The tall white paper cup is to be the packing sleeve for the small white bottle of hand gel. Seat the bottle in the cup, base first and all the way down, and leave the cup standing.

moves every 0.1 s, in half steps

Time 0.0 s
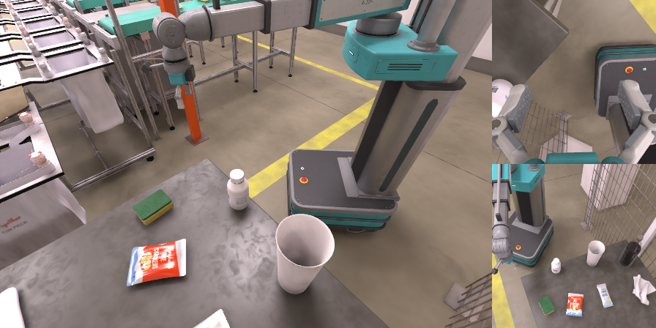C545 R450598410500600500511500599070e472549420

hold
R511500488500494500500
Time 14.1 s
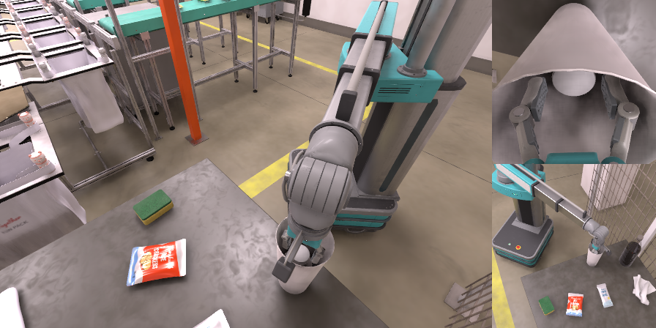C545 R520616300500600500414500552046e531568322

R500440500e500454500
R500444500e500456500
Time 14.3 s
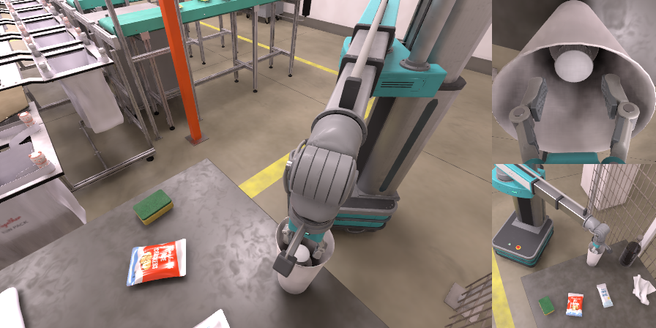C545 R520613300500600500414500552046e531562322

R500442500e500456500
R500440500e500456500
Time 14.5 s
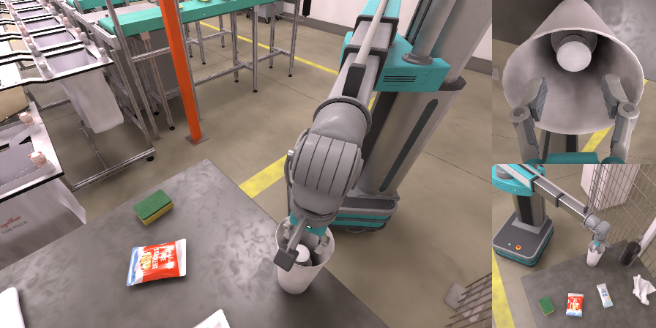C545 R520606300500600500414500552046e531558322

R500440500e500456500
R500442502e500456500
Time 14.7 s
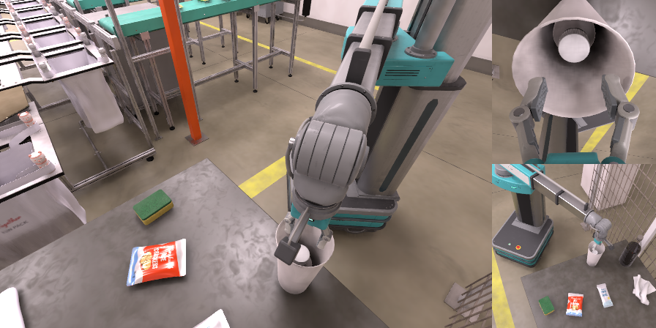C545 R520601300500600500414500552046e531552321

R500442502e500456500
R500442500e500456500
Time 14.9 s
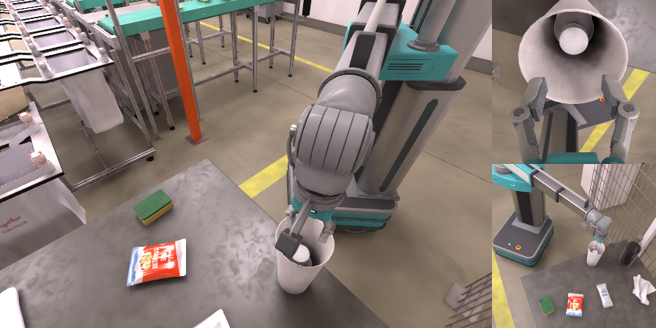C545 R520596300500600500414500552046e531547322

R500446500e500456500
R500454500e500456500
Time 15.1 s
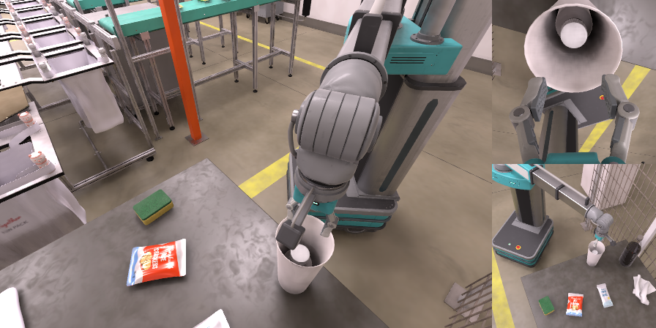C545 R520591300500600500414500552046e531542322

R500468500e500468500
hold
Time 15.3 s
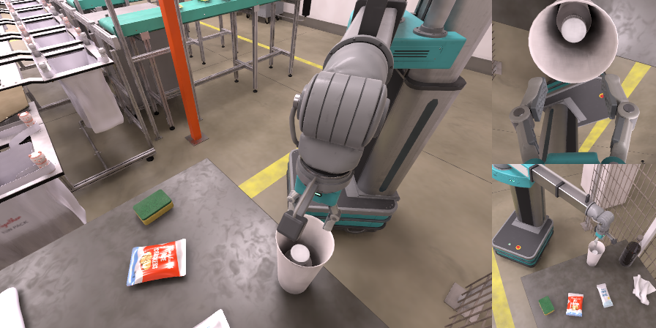C545 R520588300500600500414500552046e531539322

hold
hold
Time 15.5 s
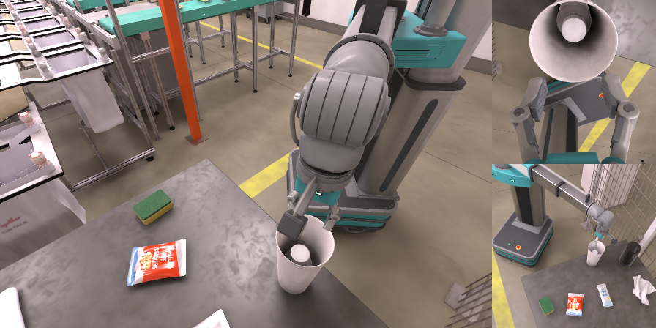C545 R520587300500600500414500552046e531539322

hold
hold
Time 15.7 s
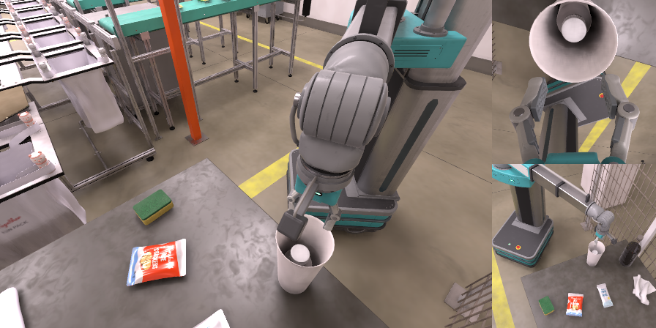C545 R520587300500600500414500552046e531539322

hold
hold
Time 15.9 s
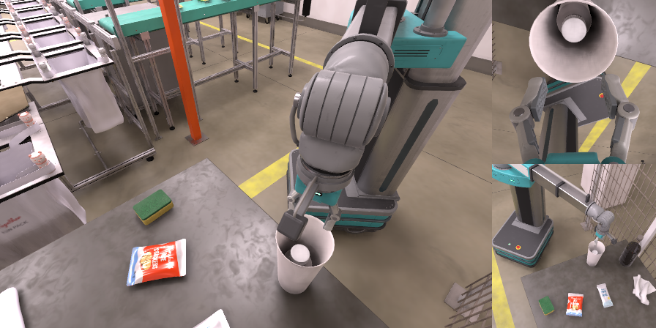C545 R520587300500600500414500552046e531539322

hold
hold
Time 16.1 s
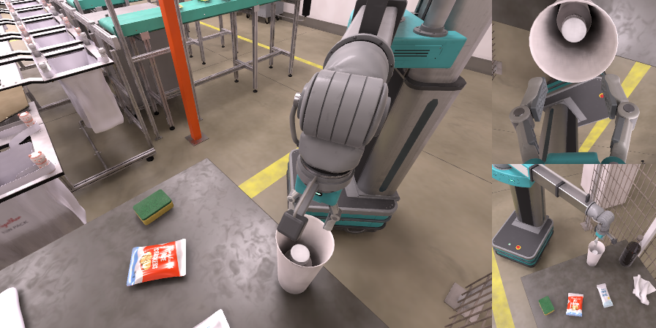C545 R520587300500600500414500552046e531539322

hold
hold
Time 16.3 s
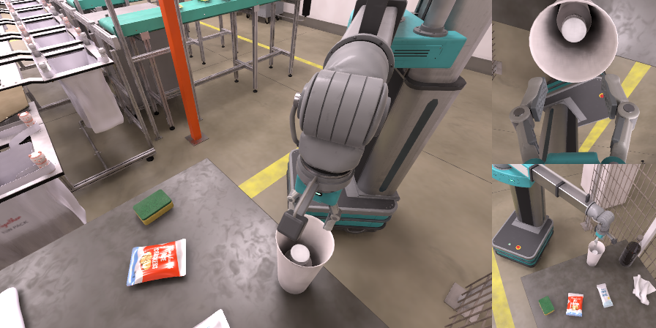C545 R520587300500600500414500552046e531539322

done
